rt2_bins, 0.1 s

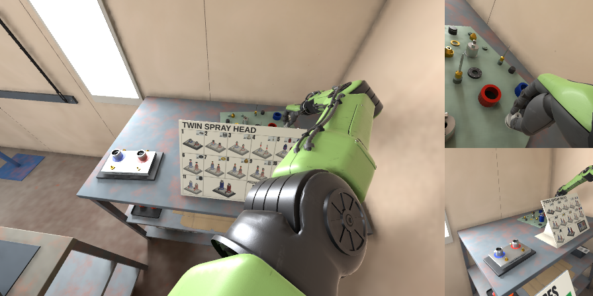R 240 -785 898, 0 0 -100, 82 -57 0, 5, tips 16 37 124, 24 57 125, 7 58 125, -10 42 57. Base. Head -52 50. Camera 97 -62 1489, 39 -51 -77, -79 -61 0

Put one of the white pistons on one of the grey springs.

0 128 128 139 128 128 128 255 128 128 128 128 128 128 128 128 128 128 128 128 128 128 128 128 128
